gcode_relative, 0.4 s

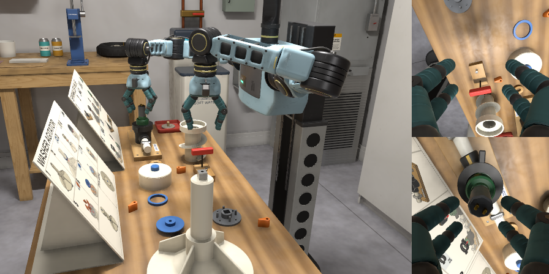R 503 -102 157, 0 0 -100, -90 43 0, 48, tips 19 -32 131, 19 32 131, -19 32 131, -19 -32 131. L 370 300 229, 0 -1 -100, 97 -25 0, 59, tips 19 38 131, 19 -38 131, -19 -38 131, -19 38 131. Base. Camera 636 1230 568, -26 -89 -37, -96 27 2

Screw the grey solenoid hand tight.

T1 G91 G1 X0.0 Y0.7 Z41.8 A0.0 B0.0 C0.0 S63.1
T1 M100 (thumb) -0.1 -7.0 0.1
T1 M100 (index) 0.0 6.4 0.0
T1 M100 (middle) 0.0 7.1 0.0
T1 M100 (ring) 0.0 -7.1 0.1
T2 G91 G1 X0.0 Y0.0 Z0.0 A0.0 B0.0 C0.0 S59.6
